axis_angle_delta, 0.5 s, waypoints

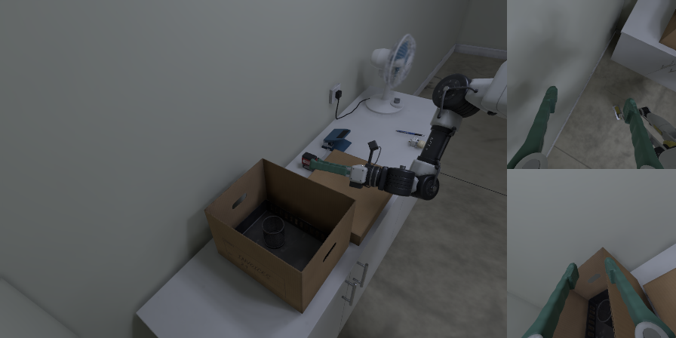R 544 -630 322, 81 -58 -9, -51 -62 -59, 51. L 392 368 625, 40 -8 -91, -43 -90 -11, 124. Camera 748 120 1018, 1 -74 -67, -99 9 -11

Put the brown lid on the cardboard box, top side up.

right position: -8.3 -2.9 -6.2; rotation: 0.76 0.01 -0.65 34.3; gripper: 4.9
left position: 0.0 0.0 0.0; rotation: 0.31 0.28 0.91 0.1
